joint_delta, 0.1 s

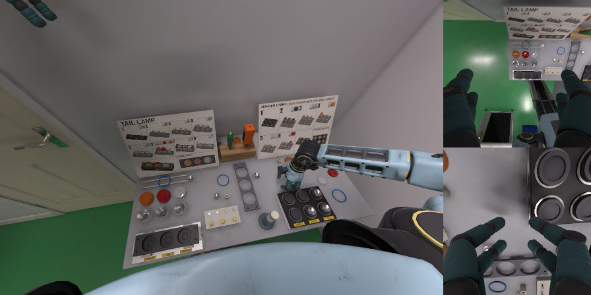R joints 59 81 -97 118 -114 61 49, 335 -341 90, 0 0 -100, -100 8 0, 30, tips 18 -23 131, 19 23 131, -19 23 131, -19 -23 131. L joints 148 24 -135 48 -43 115 -77, 489 284 647, 0 0 -100, 0 -100 0, 112, tips 19 66 131, 19 -66 131, -19 -66 131, -19 66 131. Torso joints 872. Base. Head -10 54. Camera 125 -14 713, 58 -11 -81, -18 -98 0

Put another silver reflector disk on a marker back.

R533354491417506532537499t500500500i500500500m500500500 L500501500502500499501500 B500500500
